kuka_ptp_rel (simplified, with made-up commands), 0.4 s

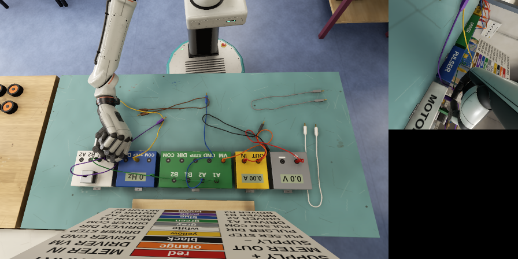R joints 40 55 75 -53 -56 -19, 835 -442 80, 81 -53 -27, 55 84 -1, 0, tips 21 55 155, 26 78 156, 9 64 90, -15 61 80, -31 59 73. Torso joints 495. Base. Camera 983 -98 774, -32 -2 -95, 7 100 -5

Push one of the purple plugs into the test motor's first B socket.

PTP_REL {A1 0.02, A2 -0.15, A3 0.15, A4 0.00, A5 -0.02, A6 0.00}
SET_thumb({thumb_x -1.9, thumb_y -5.0, thumb_z 4.0})
SET_index({index_x -1.1, index_y 5.2, index_z 3.8})
SET_middle({middle_x 0.0, middle_y -0.1, middle_z -1.5})
SET_little({little_x -0.8, little_y 1.0, little_z -1.0})
